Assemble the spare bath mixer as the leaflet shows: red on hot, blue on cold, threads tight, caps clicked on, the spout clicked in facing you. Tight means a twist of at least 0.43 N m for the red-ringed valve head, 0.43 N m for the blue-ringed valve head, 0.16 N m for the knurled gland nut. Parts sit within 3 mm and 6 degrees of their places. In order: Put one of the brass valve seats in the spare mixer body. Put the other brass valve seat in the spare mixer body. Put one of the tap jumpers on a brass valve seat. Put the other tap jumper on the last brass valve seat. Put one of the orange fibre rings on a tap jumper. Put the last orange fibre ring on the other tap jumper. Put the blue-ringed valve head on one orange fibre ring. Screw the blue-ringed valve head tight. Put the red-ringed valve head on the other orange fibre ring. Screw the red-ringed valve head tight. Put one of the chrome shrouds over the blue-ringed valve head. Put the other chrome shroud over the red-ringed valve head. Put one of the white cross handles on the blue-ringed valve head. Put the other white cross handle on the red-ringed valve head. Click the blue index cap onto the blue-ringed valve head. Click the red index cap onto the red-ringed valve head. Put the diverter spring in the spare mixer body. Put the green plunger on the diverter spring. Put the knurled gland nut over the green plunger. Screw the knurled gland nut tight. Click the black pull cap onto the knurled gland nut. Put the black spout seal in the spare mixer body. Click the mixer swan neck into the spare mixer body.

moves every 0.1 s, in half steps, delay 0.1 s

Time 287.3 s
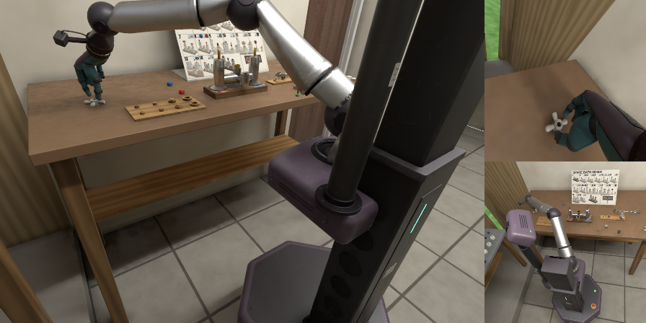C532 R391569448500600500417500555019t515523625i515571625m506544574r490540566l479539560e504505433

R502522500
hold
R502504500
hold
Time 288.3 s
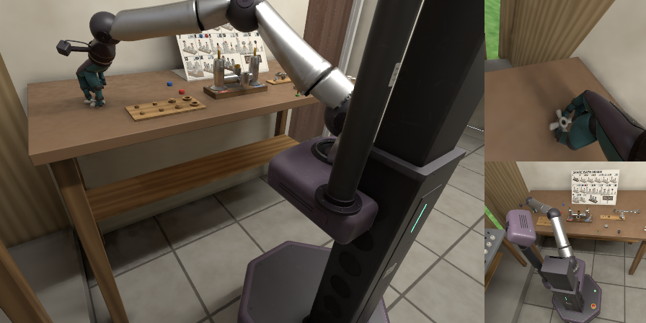C532 R391573448500600500417500555012t515528625i515567625m506544574r490540566l479539560e504506433

Rt500506499i500495500
Rt500503500i500497500
Rt500504499i500495499r500500499
Rt501509497i501491497m500500497r500500497l500501498
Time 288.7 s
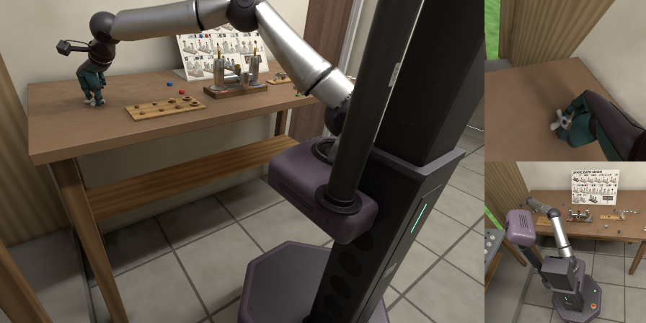C532 R391573448500600500417500555008t515531625i515565626m506544574r490540566l479539560e504506433

Rt501513496i502487496l501500497
Rt501513496m500500497r500500497l501500497
Rt501514496i502487496m500500497r500500497l501501497
Rt501512497i501489497m500500497r500500497l501500498
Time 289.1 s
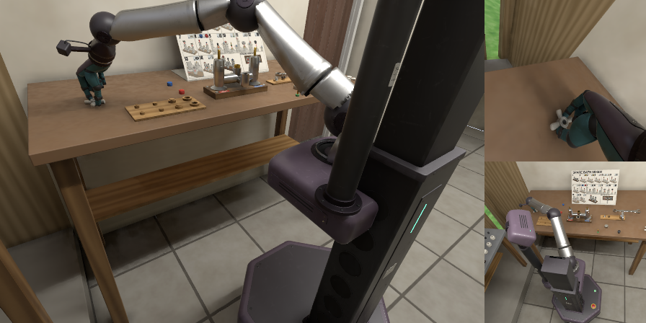C532 R391573448500600500417500555006t515532624i516563625m506544571r490540563l479539557e504506433

R502494500t500507498i500494498m500500497r500500497l500500498
R504486499m500500497r500500497l500500498
R504474501m500500497r500501498
R511458504l500501499
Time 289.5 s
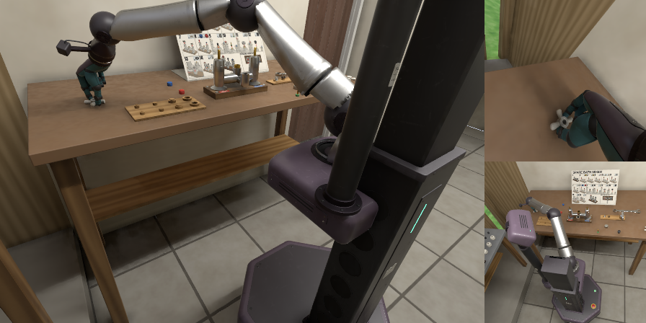C532 R391573448500600500417500555007t515532624i515564625m506544568r490540560l479540554e504506433

R518446508
R534436515500498500500r499501499
R550428521500496500500
R569422533500494500500e568450525
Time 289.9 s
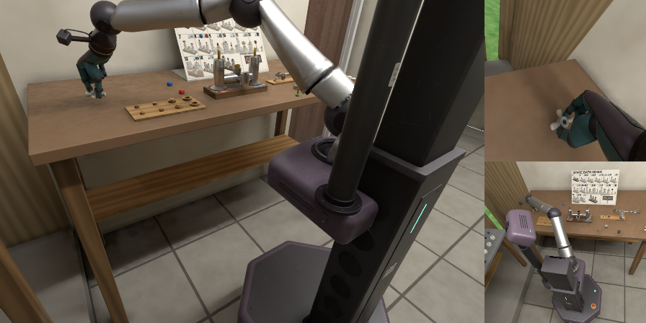C532 R393566449500600500417500555007t515532624i515564625m506544566r490541558l479540553e506503433

R588420541500490500500e585442530
R608420551500490498500e604438533
R625422559500488498500i501492498r500501500e620436530
R638426564500488498500t501509498i502490498m500501499r500501499l500501499e631438525
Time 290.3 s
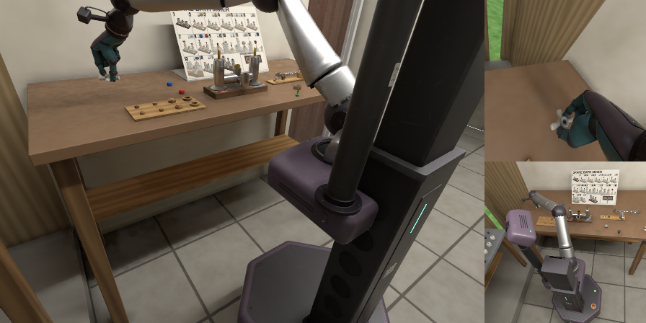C532 R405555455500600500414500552007t515532624i515564625m506544566r490541558l479541553e519494437

R647430568500486500500t501510497i502489497m500501498
R652436571500486500500t501512497i502488497r500501498l500501498
R657440572500484500500t501513496i501487496
R657446574500484498500t502515495i502486495m500500499
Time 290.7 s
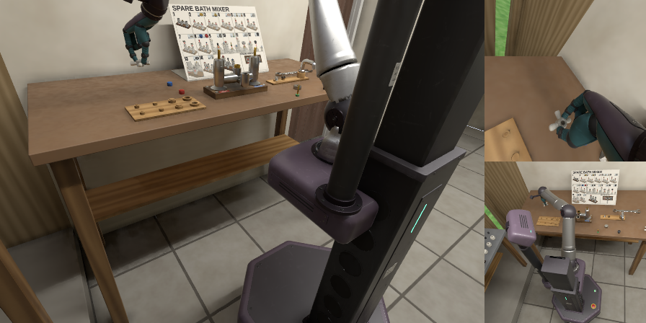C532 R430543468500600500411500545007t515532624i516564625m506545564r490543557l478542551e546482440

R659450574500484498500e628476495
R659454576500486498500t502514496e624486494
R659458576500486500500
R662462577500484500500
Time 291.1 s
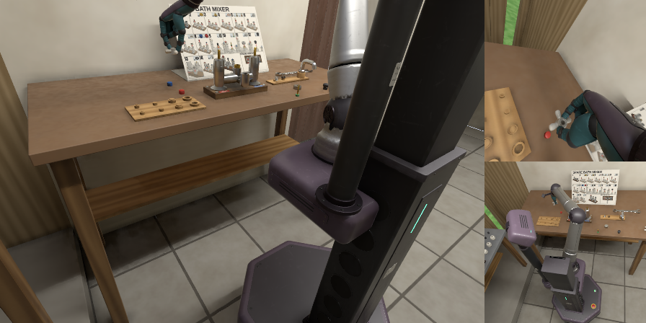C532 R451536478500600500408500538006t515533624i516563625m506545563r490543556l478542551e561479439

R662466577498484500500
R662470579498484500500
R662474579498484500500e600524507
R664480577500484498500e597530512
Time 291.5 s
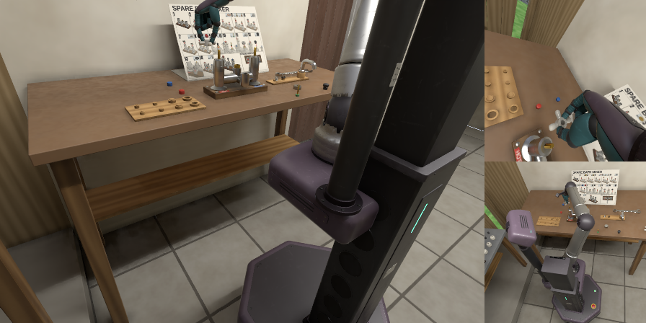C532 R480531492500600500404500529006t515532624i516563625m506545563r490543556l478542551e583479438

R661486575500484498500
R648496570500486500500
R627508561500488500500
R592520544
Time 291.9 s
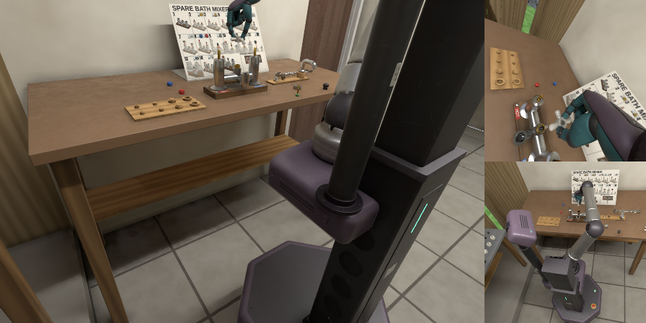C532 R501529502500600501403500522006t515532624i516563625m506545563r490543556l478542551e593483439

R562524529500494500500t501510497i501490498
R534520515t501507499i501494499
Rm500500501r500500501l501500501
R506502501500500498500i501493498
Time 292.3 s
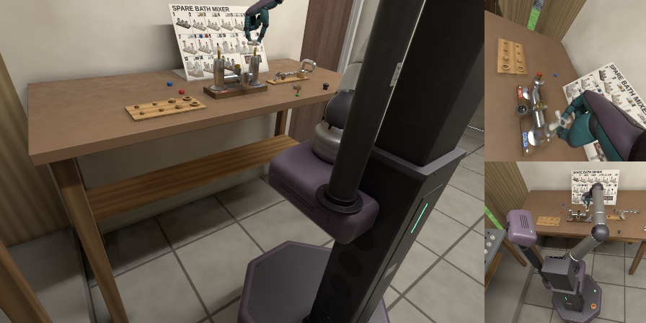C532 R513533508500600501402500518007t515532624i515564626m506545563r490543556l478542551e600487441

Rt501507498m500500502
hold
R500496498500500500500
hold
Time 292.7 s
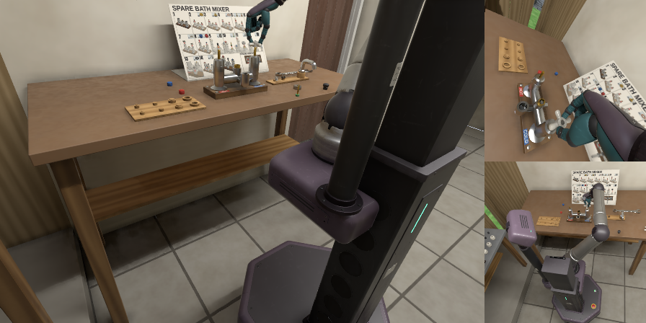C532 R514533509501600500402500518007t515532625i516564625m506545565r490543557l479542552e600487441

hold
R500498498
R497498497
hold
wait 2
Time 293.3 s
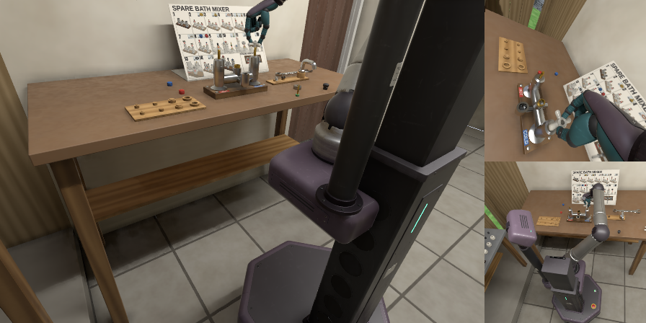C532 R514533509500600500402500518007t515532625i516564625m506545565r490543557l479542552e600487441

hold
R500498500
R499500502
R497502505
R499506502
R500508500
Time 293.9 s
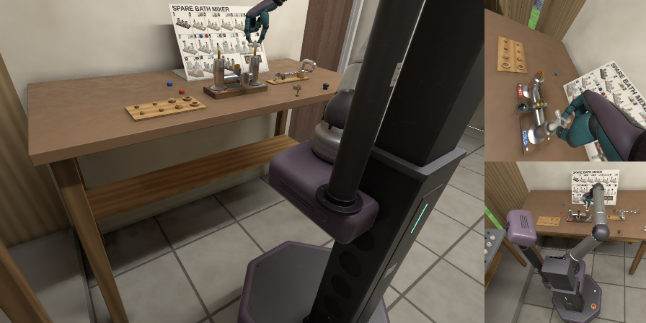C532 R513534509500600500402500518007t515532625i516564625m506545565r490543557l479542552e600488442

R500510498
R501514498t501508498i501491498
R501514498t501509497i501490497m500500499
R501514498t502511497i502488497r500500499
